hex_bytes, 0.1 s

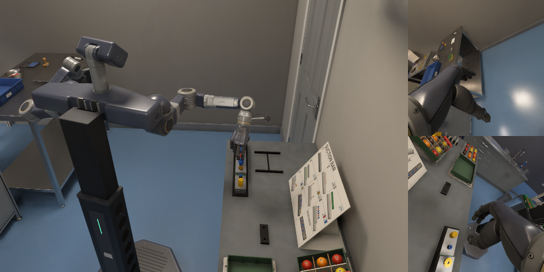R 161 941 1221, 0 100 1, -35 1 -94, 37, tips 15 20 124, 24 72 125, 6 72 126, -10 40 66, -22 39 60. L -701 839 1705, 0 100 0, 25 0 -97, 96, tips 15 12 123, 21 -106 124, 4 -106 125, -13 -107 122, -28 -104 102. Base. Camera 2023, -1 56 83, 100 2 0

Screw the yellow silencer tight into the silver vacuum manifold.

done
